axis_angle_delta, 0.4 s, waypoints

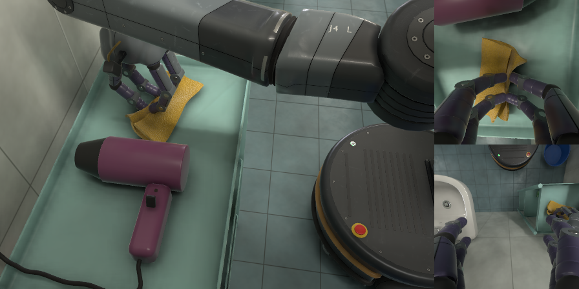R 680 -91 1123, 0 0 -100, 0 100 0, 151, tips 22 -87 176, 22 87 176, -22 87 176, -22 -87 176. L 734 224 823, -11 5 -99, 98 -14 -12, 1, tips 22 12 172, 22 -8 170, -22 -7 170, -22 7 170. Camera 538 698 1356, 9 -58 -81, -99 -15 -1

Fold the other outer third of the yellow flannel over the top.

right position: 0.0 0.0 0.0
left position: -0.5 0.1 -0.1; rotation: 0.19 0.98 -0.04 3.0; gripper: 0.0; thumb: 0.0 -1.8 -0.8; index: 0.0 2.3 -1.1; middle: 0.0 2.1 -1.0; ring: 0.0 -2.0 -1.0
